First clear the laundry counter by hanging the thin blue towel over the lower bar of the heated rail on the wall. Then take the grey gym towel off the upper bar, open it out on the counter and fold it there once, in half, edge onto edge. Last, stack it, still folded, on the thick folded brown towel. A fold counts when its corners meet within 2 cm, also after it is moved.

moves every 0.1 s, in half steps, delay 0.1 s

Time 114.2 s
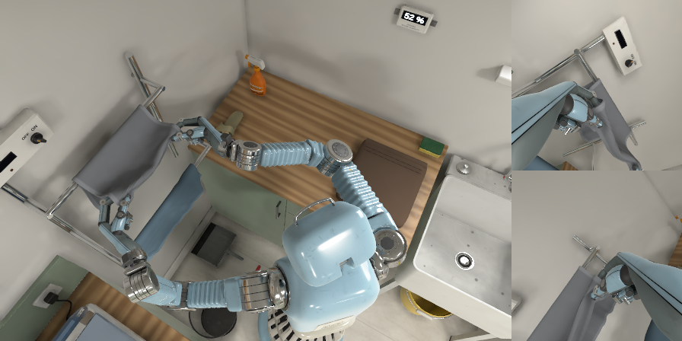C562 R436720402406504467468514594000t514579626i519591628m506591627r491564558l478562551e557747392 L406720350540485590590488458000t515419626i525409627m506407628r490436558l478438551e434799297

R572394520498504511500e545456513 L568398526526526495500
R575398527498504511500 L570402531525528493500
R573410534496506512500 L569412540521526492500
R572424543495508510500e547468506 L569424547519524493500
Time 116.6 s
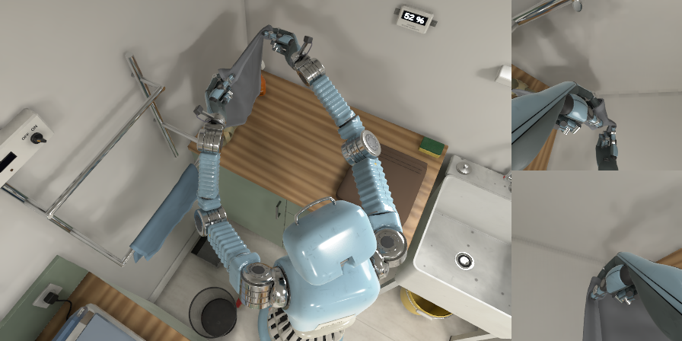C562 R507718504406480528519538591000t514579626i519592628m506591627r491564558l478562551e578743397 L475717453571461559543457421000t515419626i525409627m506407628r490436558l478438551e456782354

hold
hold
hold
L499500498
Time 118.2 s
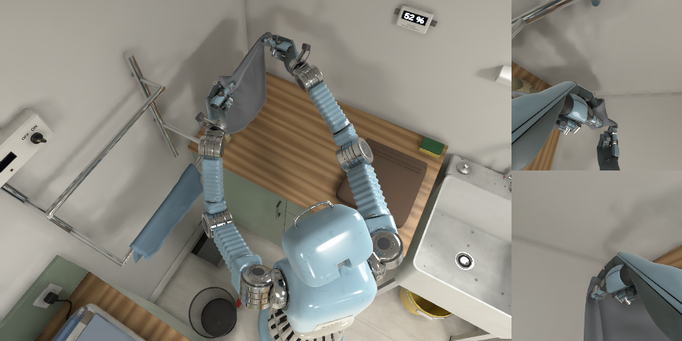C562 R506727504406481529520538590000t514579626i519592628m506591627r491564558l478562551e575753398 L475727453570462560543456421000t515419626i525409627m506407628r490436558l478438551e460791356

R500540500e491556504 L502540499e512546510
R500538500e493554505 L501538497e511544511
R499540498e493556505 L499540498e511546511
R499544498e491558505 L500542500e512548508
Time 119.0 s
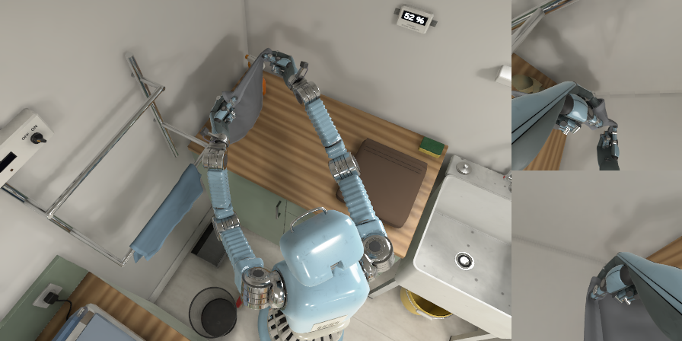C562 R506746504406480529520538590000t514579626i519592628m506591627r491564558l478562551e572778399 L475746453570462560543456421000t515419626i525409627m506407628r490436558l478438551e466812360

R502536499e487554505 L502538499e511544513
R502534499e485554506 L501536497e512542515
R501528497e483550506 L501528497e511538517
R499516496e482538505 L501516497e513526517
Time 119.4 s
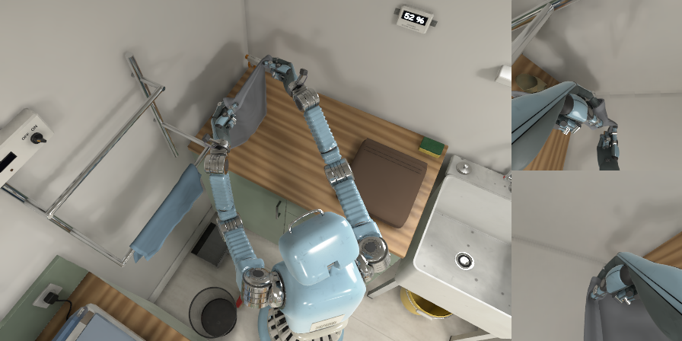C562 R506755504406481529520538590000t514579626i519592628m506591627r491564558l478562551e569791400 L475755453570462560543455421000t515419626i525409627m506407628r490436558l478438551e468822363

R500500496e485516499 L500504496e513510512
Le508502503
hold
hold
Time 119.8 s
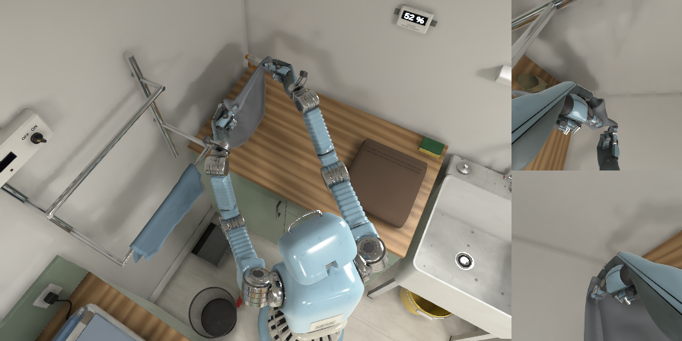C562 R506755503406480529520538590000t514579626i519592628m506591627r491564558l478562551e566795401 L475755453570462560543456421000t515419626i525409627m506407628r490436558l478438551e470825366

hold
hold
hold
hold
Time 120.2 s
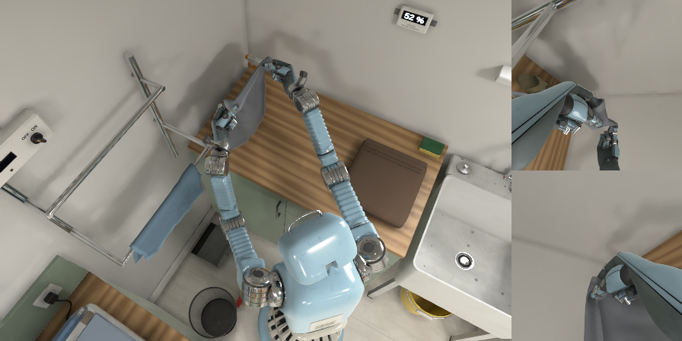C562 R506755504406480529520538590000t514579626i519592628m506591627r491564558l478562551e566795401 L475756453570462560543456421000t515419626i525409627m506407628r490436558l478438551e470825365

hold
R500500500
hold
hold
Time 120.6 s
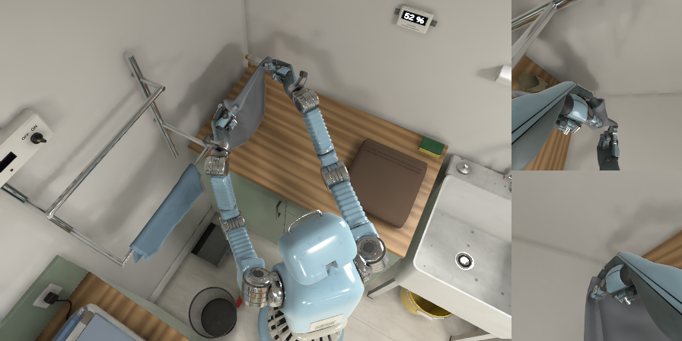C562 R506755504406480529520538590000t514579626i519592628m506591627r491564558l478562551e566795401 L475756453570462560543456421000t515419626i525409627m506407628r490436558l478438551e470825365

hold
hold
hold
hold
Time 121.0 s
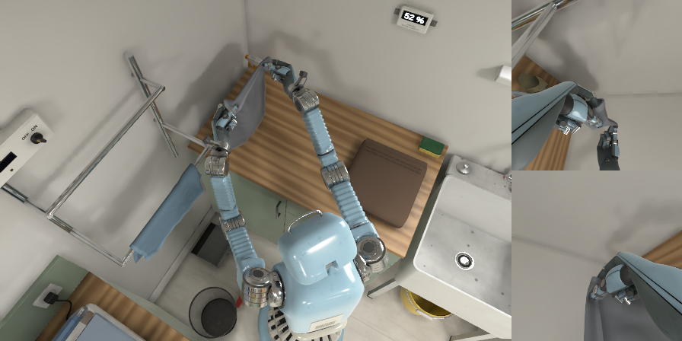C562 R506755504406480529520538590000t514579626i519592628m506591627r491564558l478562551e566795401 L475756453570462560543456421000t515419626i525409627m506407628r490436558l478438551e470825365

hold
hold
hold
R499516515 L496514519495520504500
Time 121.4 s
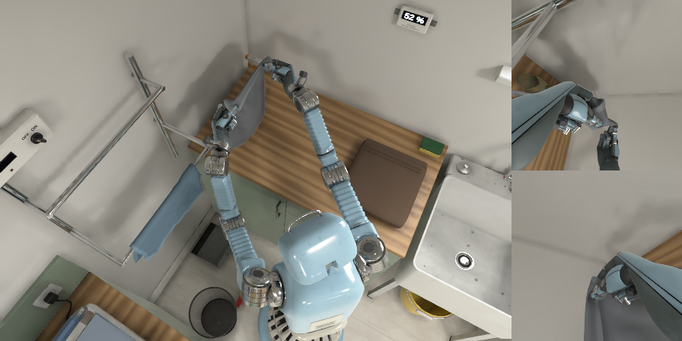C562 R506755504406480529520538590000t514579626i519592628m506591627r491564558l478562551e566795401 L475756453570462560543456421000t515419626i525409627m506407628r490436558l478438551e470825365

R500532528499498498500 L496528536487538505500
R507544525497496497500 L501540530480538503500
R522548513495494493500 L516546513474530504500
R536554499492490490500 L531552497470520505500
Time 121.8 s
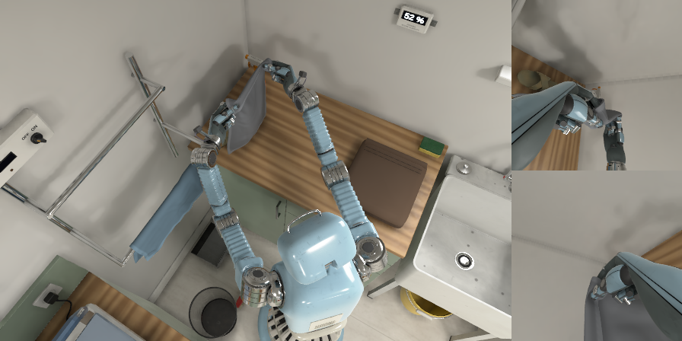C562 R507763508405482527518539590000t514579626i519592628m506591627r491564558l478562551e567795401 L476763458583469546526447419000t515419626i525409627m506407628r490436558l478438551e465820366

R541560489491488488500 L538556488465512505500
R550566479490486485500 L546568476463504503500
R560572471488482481500 L557574465465500503500
R568576466490480478500 L568580459468496501500
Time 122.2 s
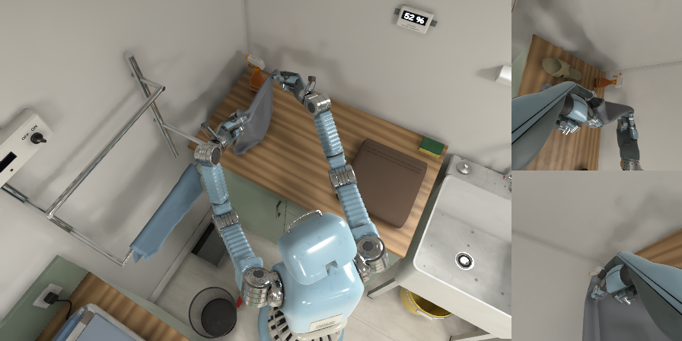C562 R516777505402494519514543589000t514579626i519592628m506591627r491564558l478562551e575802401 L485777455587483546522429433000t515419626i525409627m506407628r490436558l478438551e465819366

R571582462489480476500 L571582456472492500500
R574586459487478473500 L572586453476490498500e531558473
R575588456489478470500 L576590452480490497500e518560463
R577588456489478470500 L578592451481488496500e503556458
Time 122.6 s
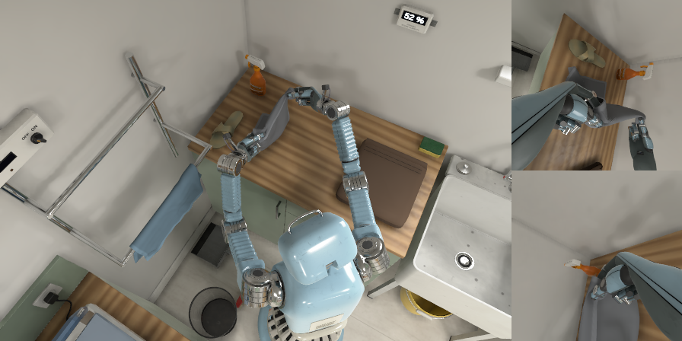C562 R532796497401513504510548587000t514579626i519592628m506591627r491564558l478562551e588812399 L501796446583492555525417450000t515419626i525409627m506407628r490436558l478438551e471830363

R575586456487478473500 L576590452483490496500e504552460
R572578458489478472500 L574582453485492495500e501540463
R570572459490478474500 L572574453486496497500e509534467
R568564459491478476500 L567566457489500498500e517530472
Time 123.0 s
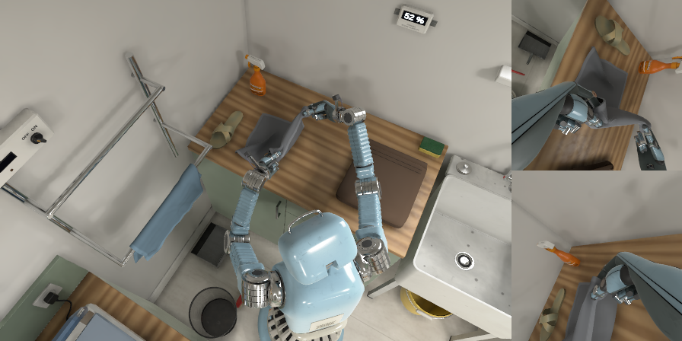C562 R548815487406533487507553585000t514579626i519592628m506591627r491564558l478562551e601817396 L517815436578495562525411462000t515419626i525409627m506407628r490436558l478438551e473842353

R565556463493480477500 L566558460491502499500e505522479
R561548464496480478500 L562550461493506503500e502516482
R557540465497480480500 L557544464494508502500e511516483
R557538465495482482500 L559538463496508501500
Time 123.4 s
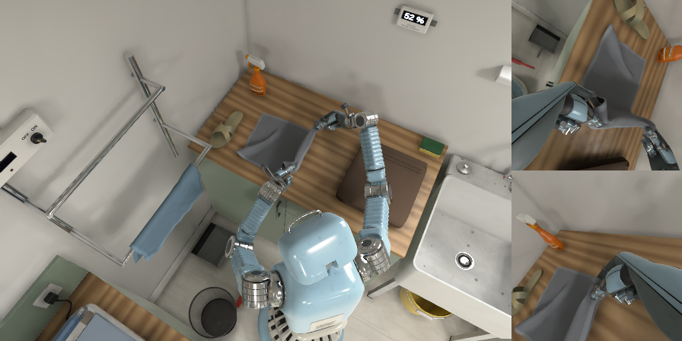C562 R563827479416547472504555583000t514579626i519591628m506591627r491564558l478562551e610819392 L531828427579499561525409466000t515419626i525409627m506407628r490436558l478438551e475847348

R557540465495482482500 L557540464494508502500
R556536468497482482500 L559540465494510502500
R556536466497482482500 L559540465496510501500
R556538466495482481500 L557538464496508501500
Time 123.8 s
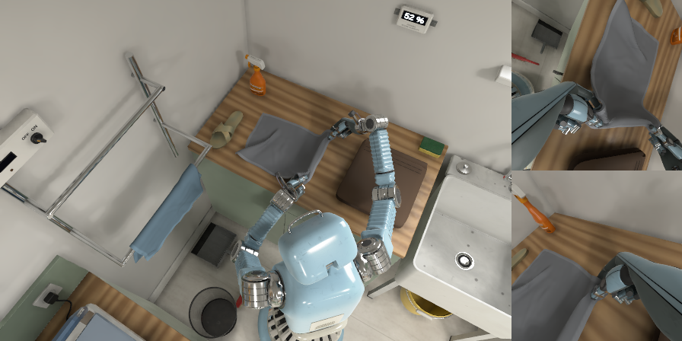C562 R576836471427557461500557582000t514579626i519591628m506591627r491564558l478562551e618819389 L545837419583502556524409468000t515419626i525409627m506407628r490436558l478438551e480851344

R552536468495482482500 L553536465496508501500
R531522480498488490500 L535522478
hold
R500498500
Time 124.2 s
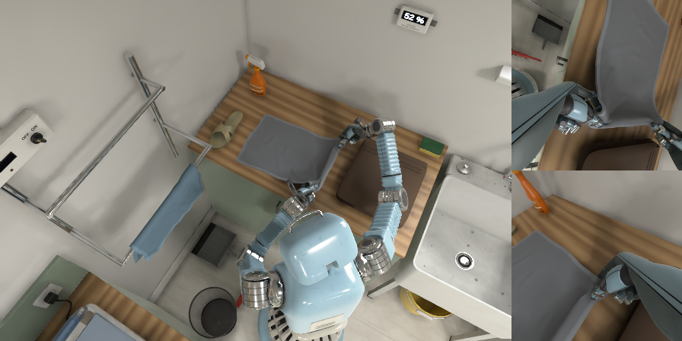C562 R585842465438562453497559581000t514579626i519591628m506591627r491564558l478562551e623819386 L554843414585504553524408468000t515419626i525409627m506407628r490436558l478438551e485855340

R500498500499500498500 L498500501
hold
hold
R498500501
hold
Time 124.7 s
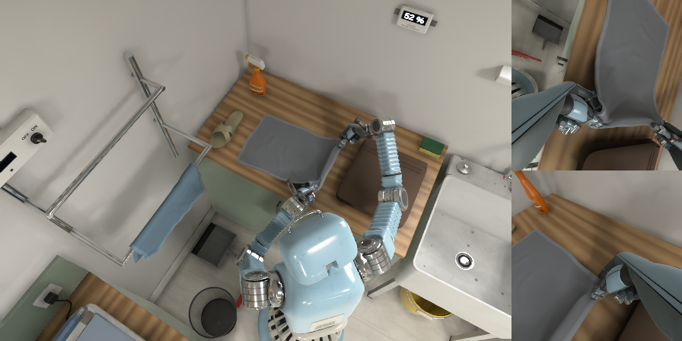C562 R585842465438563453498559581000t514579626i519591628m506591627r491564558l478562551e623819386 L554843414585504553524408468000t515419626i525409627m506407628r490436558l478438551e485855340

Lt503483493i498511496m499512495r500499499l501499499
hold
Rt504523490i502486494m500488494r499500501 L499500498t503485493i497509496m500511495r500499500l501500500
Rt503512496i504494497m500497497r500499505l501499503 Lt502494498i498500499m502502498r500500503l501502503
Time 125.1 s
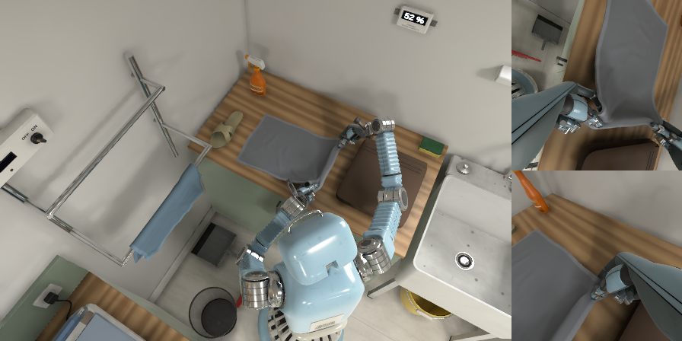C562 R585842465438563453498559581000t514579626i519591628m505591627r491564558l478562551e623819386 L554842414585504553524408468000t515419626i527410628m504408628r490435557l478437550e485855340

Rt503497500i506510500m501512500r500499511l501499504 L499502498500500500500t501505501i499488500m501489499r500501510l502504506
R499498498t502489500i503518499m502519500r500499508l501499507 Lt501511501i500482500m499483500r500503511l501502510
Rt501487500i501519499m502519500 Lt500515500i499483499m500484499r500501510l501500508
Ri500512500m501510500r500500503 Lt500510500m500483500r500500506l501499505
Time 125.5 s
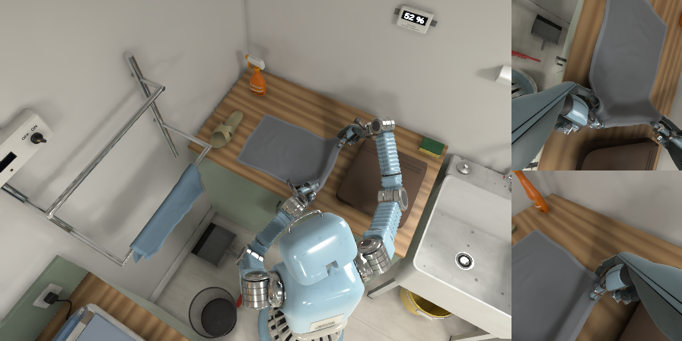C562 R585842465438563453498559581015t516573626i525604627m506605627r491563567l479561557e623819386 L554842414585503552524409467011t517425626i526395628m507399627r490437567l479440559e485855341

Rt500497500i500503500l501500502 Li500497500m500485499
Rm500499500r500500503l501500502 Lt500501501m499485499l501500501
R498500501r500500503l501500502 Lt500499501m499486499r500500501
R496500501l501500502
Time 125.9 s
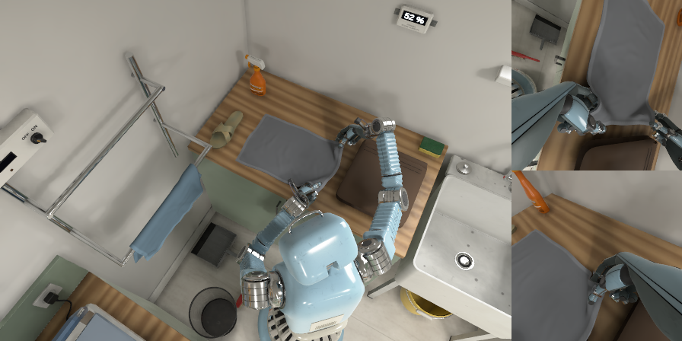C562 R586842465438563453498559581027t516567626i525611627m507611627r491563570l479561560e623819386 L555841414585503552524409466025t516432627i526389627m507392627r491437571l479440562e485854341

R501498508504498499500l501500502 L486514490500504504500t500499499m499488500e478502493
R516492524511498496500 L479512467508516516500t500498498m499488500e456500491
R525488533517496494500 L473508452514528525500t500500499
R524486529517494494500 L479500455517532528500
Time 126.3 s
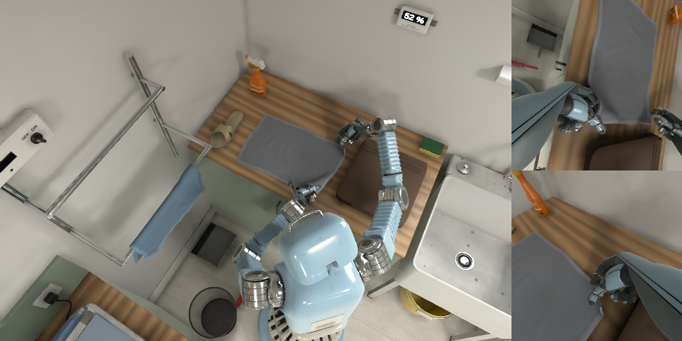C562 R588842469440566455497554584027t516567626i525611627m507611627r491563572l480561562e623818387 L553841409589508545528413460027t516432627i526389627m507386627r491437572l479440562e481854342

R519486521516492492500 L486492469518534530500
R514484514516492492500 L492484479518534532500t500501500m499500500
R507484508514490492500 L495482487517534532500m501507501
R506484504512490493500 L498480494517534532500m501509501
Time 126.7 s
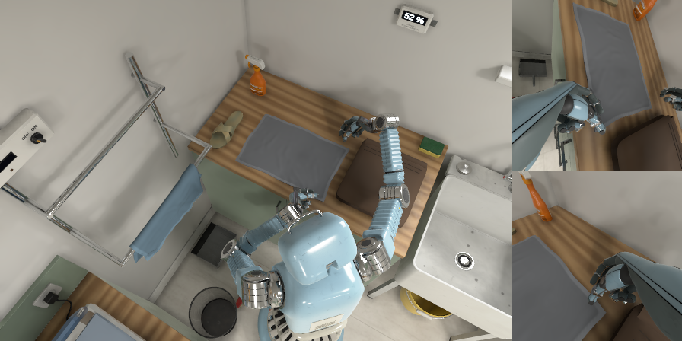C562 R591839473447574460494544589027t516567626i525611627m507611627r491563572l480561562e623815388 L551840402594526524535427441031t516433627i526389627m506380627r491437572l479440562e471849344

R503484501512490493500t500499500i500501500m500501500 L499478498517534534500i500499500m501507500e473450542
R502484499513488495500 L499478498517532534500e475448542
R500484500513488495500 L499478498517532534500e478450538
R501484502512488493500 L500480500519532533500e481450535
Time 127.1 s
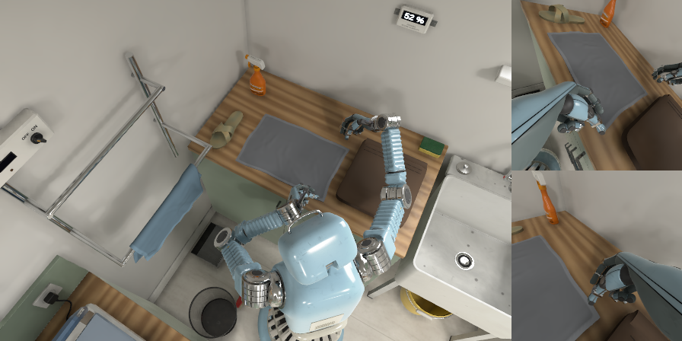C562 R592836474453580463488536593028t516567626i525611627m507611627r491563572l480561562e625815387 L550836401588547506535445424028t516433627i526389627m507388627r491437572l479440562e466839352

R498484501512488493500m500501500 L500480500517532532500t500501500m500499500
R498484501512488493500 L501480497517532532500
R499488498512486493500t500499500i500501500 L504482499517530534500i500499500
R500492494514484492500 L506486500515528535500
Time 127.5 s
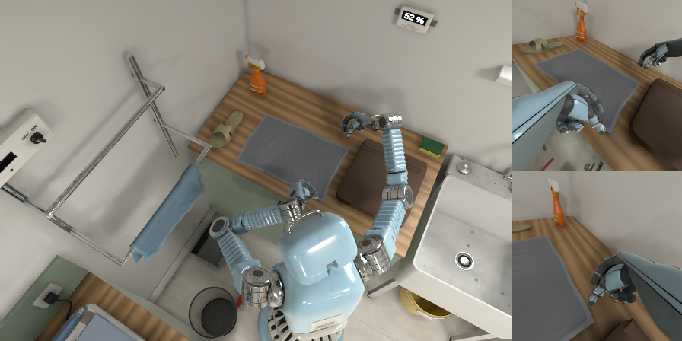C562 R593833475461586467482528594029t516566626i525611627m507612627r491563572l480561562e626814386 L550833400573568494526464411029t516434627i526389627m507388627r491437572l479440562e463828360

R500496489516480492500 L511494502513524534500
R499502485518474491500 L517500506512520532500
R499506481520468490500 L521504509512516532500
R500512477520466490500 L523508510510512533500
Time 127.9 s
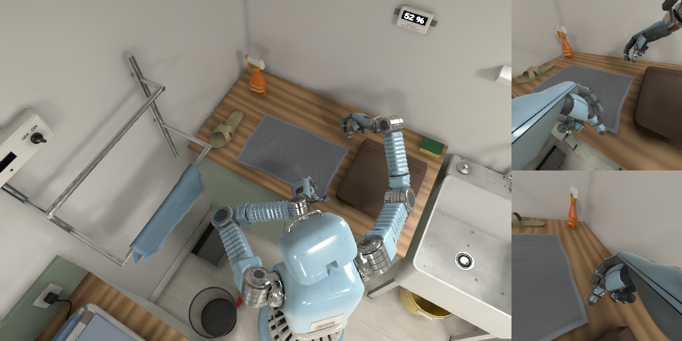C562 R593833472472592473467517593029t516566626i525612627m507612627r491563572l480561562e628816384 L552833401552585491518479404030t516434627i526388627m507388627r491437572l479440562e465819367

R498514473522464490500 L526512512508508533500
R498516471521462488500 L528514513508508533500e551456532
R499516470521462488500 L528514513510508533500e548442531
R499518470521462488500 L528516513510508533500e549436528
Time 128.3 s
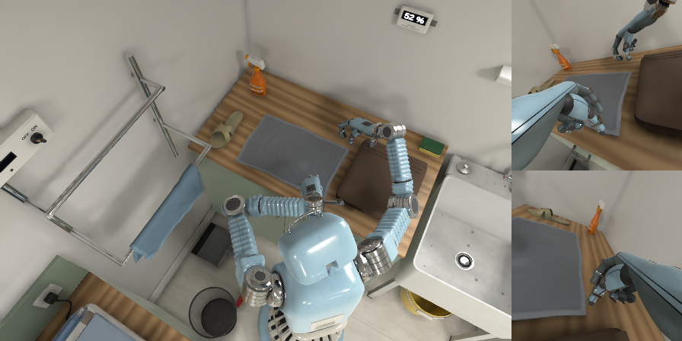C562 R594836467487598483443507582029t516566626i525612627m507612627r491563572l480561562e632820379 L557837404528596494515489402030t516434627i526388627m507388627r491437572l479440562e475810374

R499518470521462488500 L528516511508508533500e554436524
R499518470521462488500 L528516511508508533500e558438519
R499514475518468491500 L523512510508508527500e552448512
R499506485509482496500 L513506506e527472505
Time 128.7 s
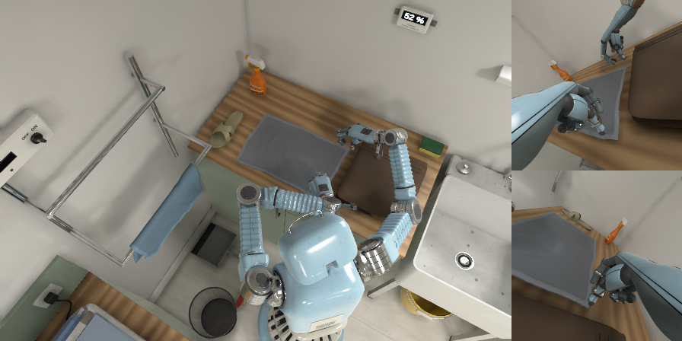C562 R594840462499600498423500564029t516566626i525612627m507612627r491563572l480561562e635823375 L561840407503600499510499401030t516434627i526388627m507388627r491437572l479440562e487796379

R499502496502494499500 L501502502501502504500
L497498499500500500500
hold
hold
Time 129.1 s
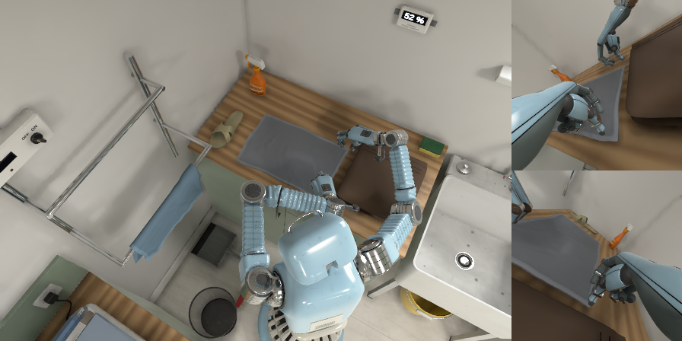C562 R594841461500600500420499559029t516566626i525612627m507612627r491563572l480561562e635824374 L562841408499600500509500400030t516434627i526388627m507388627r491437572l479440562e491792380

hold
hold
R499500498 L497500499
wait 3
R494522502500484500500 L499522496e498500501
R489544506500470500500 L499544496e503496501
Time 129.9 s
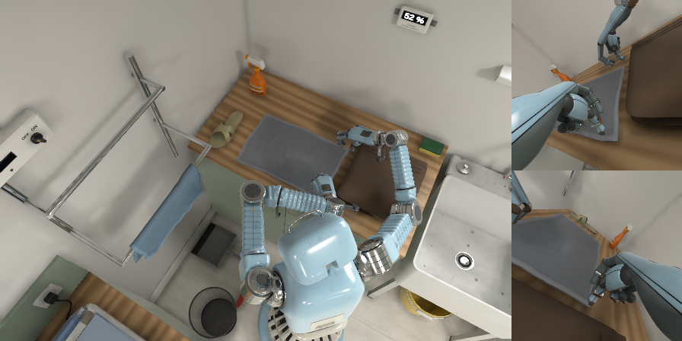C562 R594841461500600500420500560029t516566626i525612627m507612627r491563572l480561562e635824374 L562841408500600500509500400030t516434627i526388627m507388627r491437572l479440562e490793380

R490548508500472500500 L497548499e500506500
R493538505502480499500 L497538499e499514498
R496528500501490497500 L499530498e499514498
R500522500499496498500 L499524498
